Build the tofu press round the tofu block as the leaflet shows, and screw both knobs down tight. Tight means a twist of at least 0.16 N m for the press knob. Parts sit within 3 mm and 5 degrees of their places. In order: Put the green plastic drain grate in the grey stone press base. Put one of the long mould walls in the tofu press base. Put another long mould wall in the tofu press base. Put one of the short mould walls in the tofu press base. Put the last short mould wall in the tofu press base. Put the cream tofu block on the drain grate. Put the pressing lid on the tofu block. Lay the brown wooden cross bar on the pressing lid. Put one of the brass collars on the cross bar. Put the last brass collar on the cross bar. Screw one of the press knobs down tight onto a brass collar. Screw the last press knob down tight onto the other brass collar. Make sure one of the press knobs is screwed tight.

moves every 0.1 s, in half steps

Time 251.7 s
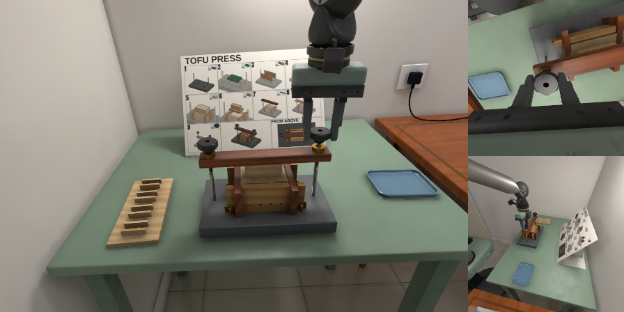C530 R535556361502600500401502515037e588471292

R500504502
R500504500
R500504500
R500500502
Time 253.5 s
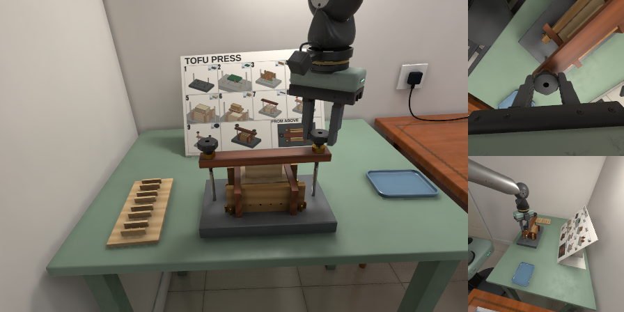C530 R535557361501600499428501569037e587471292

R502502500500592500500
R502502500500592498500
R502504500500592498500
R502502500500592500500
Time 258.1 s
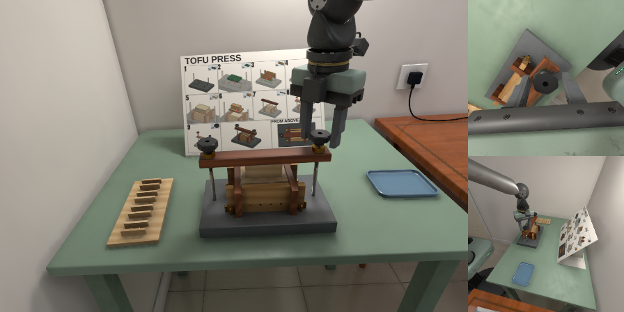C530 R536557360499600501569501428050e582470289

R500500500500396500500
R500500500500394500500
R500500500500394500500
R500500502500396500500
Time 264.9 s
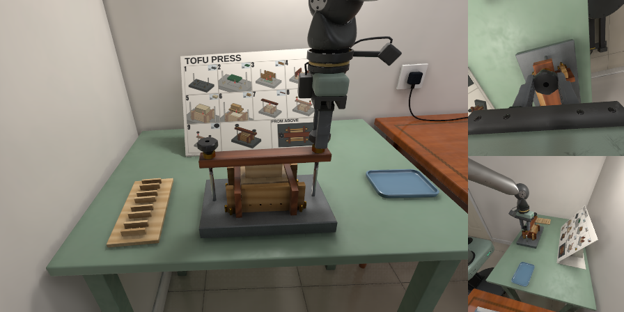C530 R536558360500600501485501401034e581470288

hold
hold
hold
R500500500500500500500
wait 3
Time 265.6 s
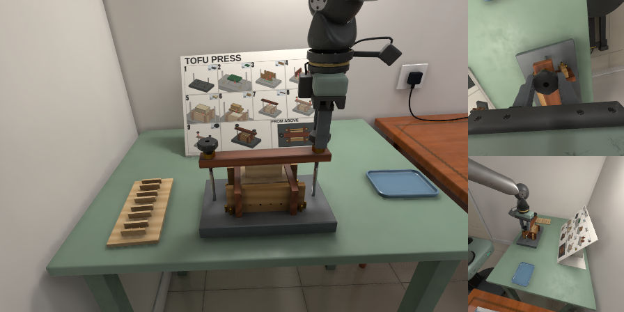C530 R536558360500600501483501401034e581470288

R500500500500500500515
hold
hold
hold
R500500500500492500500
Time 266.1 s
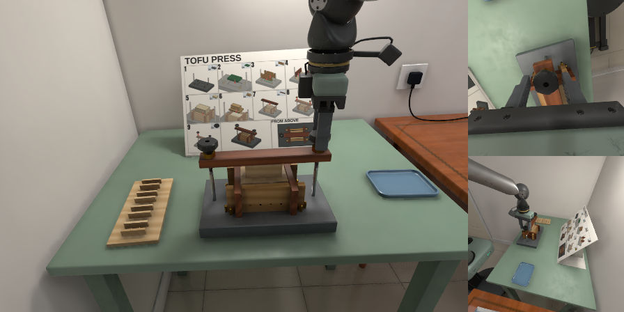C530 R536558360500600501483501401049e581470288

R500500500500478500500
R500502500500456500500
R500502500500426500500
R500500500500404500500
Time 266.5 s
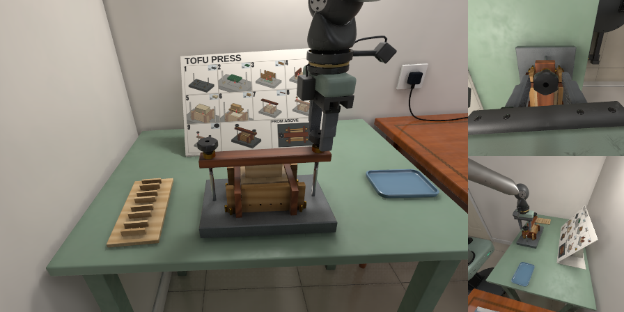C530 R536558360500600501519501402049e581470288

R500500500500398500500
R500500500500396500500
R500500500500396500500
R500500500500396500500
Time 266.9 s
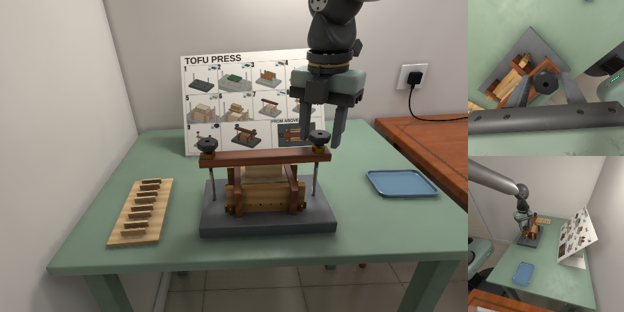C530 R536558360499600501583502445049e582470289

R500500500498396500500
R500500500498396500500
R500500500500396500500
R500500500502394500500
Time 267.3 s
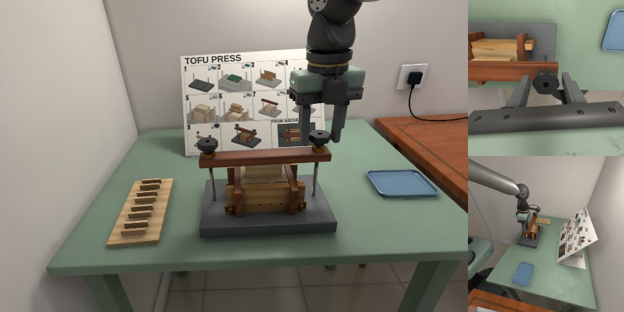C530 R536558360499600499598501522049e583470290

R498500500500396500500
R498498500500396500500
R500500500500396500500
R500500500500396500500
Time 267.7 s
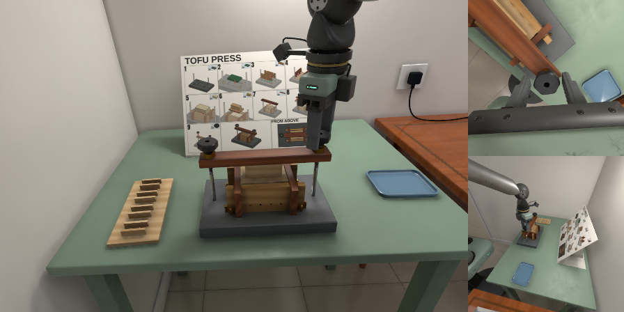C530 R536558361499600499552501586049e584470290

R500500500500396500500
R500500500500396500500
R500500500500396500500
R500500500500396500500
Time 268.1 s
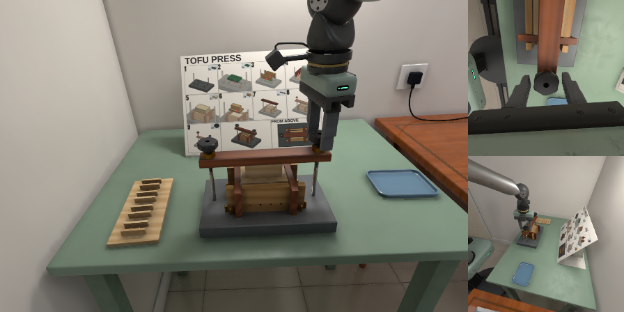C530 R536558361501600498474502597049e585471291

R500500500500396500500
R498500500500396500500
R498500500500396500500
R500500500500406500500
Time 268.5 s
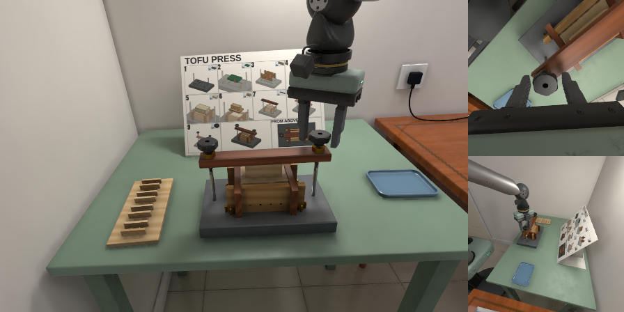C530 R535558361502600499418502557049e587471292

R500500500500432500500
R500500498500460500500
hold
R500500500
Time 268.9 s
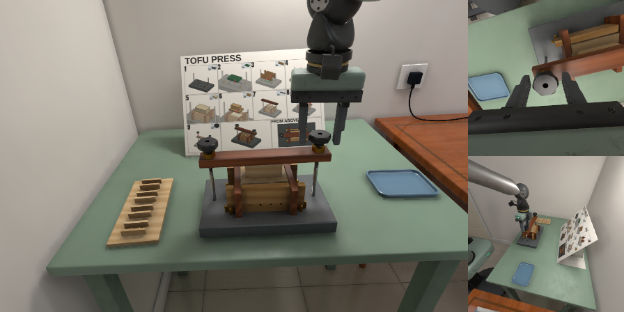C530 R535558360502600500401502516049e587471292

R498500500500500500495
hold
R500500500500500500495
hold
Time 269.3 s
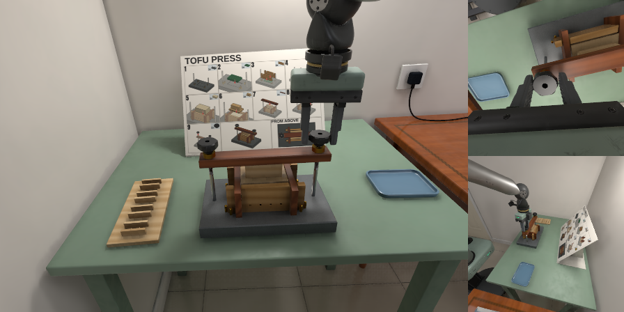C530 R535558360502600500401502515039e587471292

R500500500500500500495
hold
R498500501500500502495
hold
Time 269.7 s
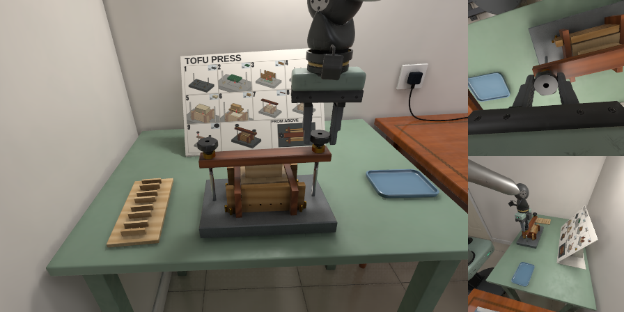C530 R535558360502600500401502515035e587471292

R498500501500500500500
hold
hold
R498500501500516500500
R498500501500536500500
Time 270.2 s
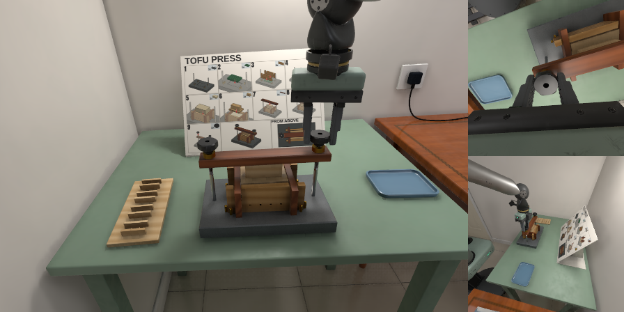C530 R535558361502600499403502524035e587471292

R498500501500562500500
R500502502500584500500
R500502502500594500500
R500502502500598500500
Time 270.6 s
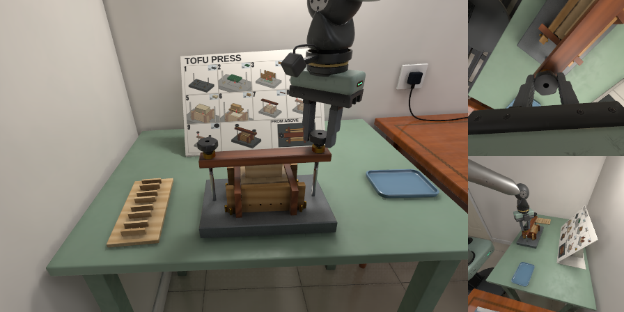C530 R535558361501600498436502577035e586471292

R500502500500598500500
R502502500500596500500
R502500500500596500500
R502500499500592498500
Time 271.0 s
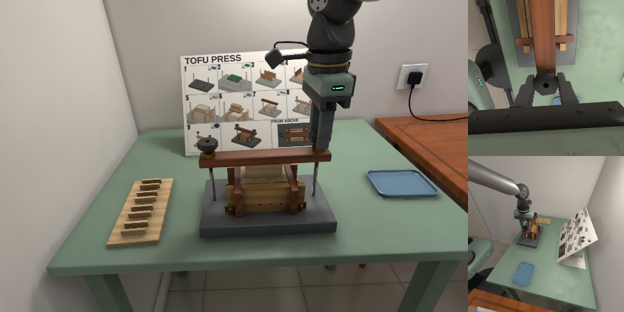C530 R536558361500600498505502600035e585471291

R502500499500568498500
R502500499500544500500
R502500499500534500500
R502500499500532500500
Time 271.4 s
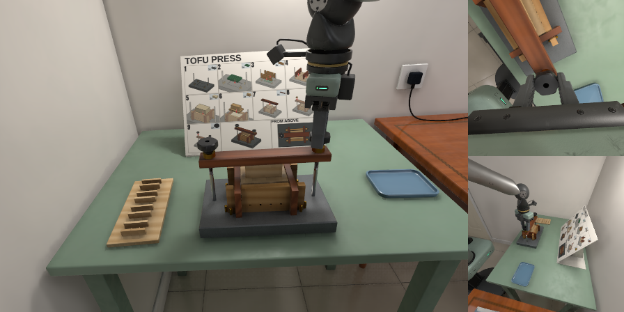C530 R536558361499600498540502592035e584470290

R502500499500532500500
R502500499500536498500
R502500499500558498500
R503502497500584500500
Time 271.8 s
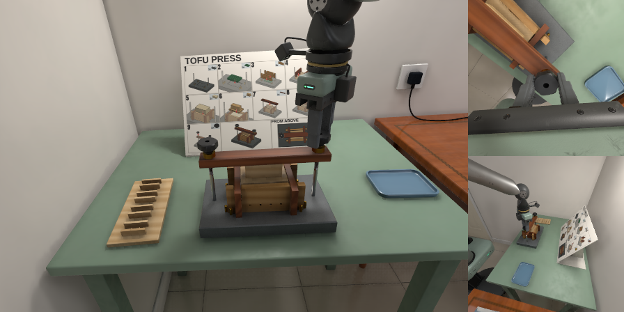C530 R536558361499600499572502570035e584470290

R503502497500594500500
R503502497498596500500
R501502496498596500500
R501500496499596498500
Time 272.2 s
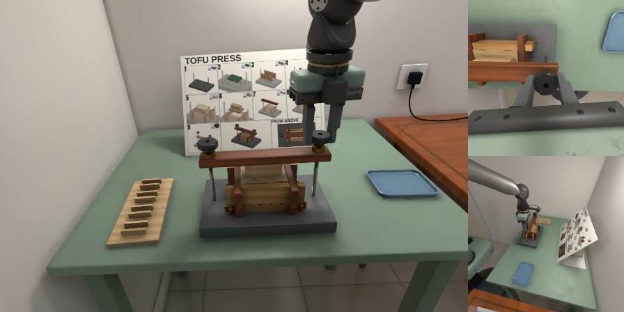C530 R536558361498600500600502503035e583470289

R501502496498596500500
R501502496500596500500
R499502496500596500500
R499502498498596500500
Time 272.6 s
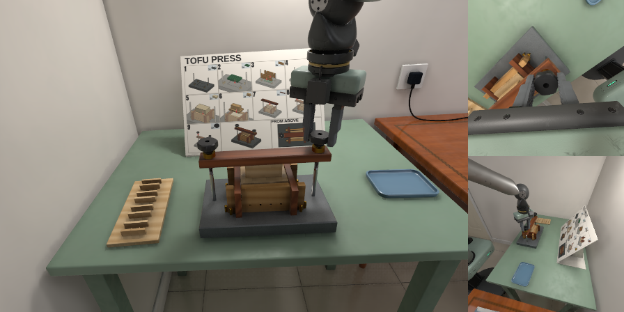C530 R536558360499600501575502434035e582470289

R499500498498596500500
R499500498500596500500
R497500497500596500500
R497498497500596500500
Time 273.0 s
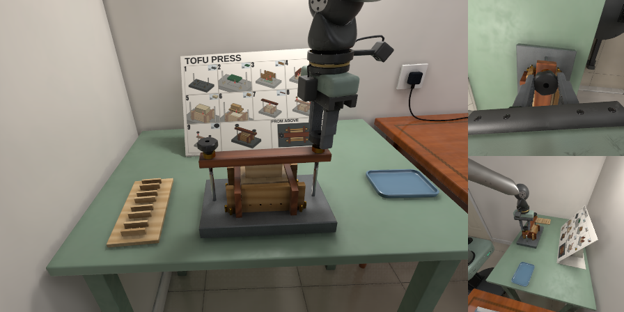C530 R536558360500600501511501401035e581470288

R496498499500596500500
R496500499500592500500
R496500499500570500500
R496500499500544500500
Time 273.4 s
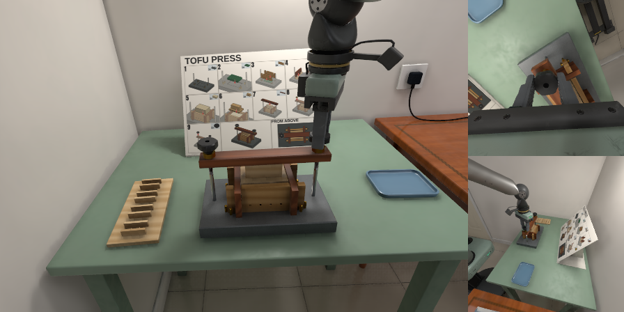C530 R536558360501600501453501412035e581470288

R496500499500522500500
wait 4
R500500500500500500500
hold
hold
hold
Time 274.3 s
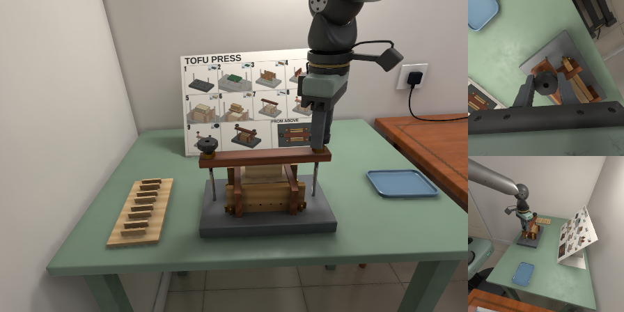C530 R536558360501600501447502415035e580470287

R500500500500500500515
hold
hold
hold
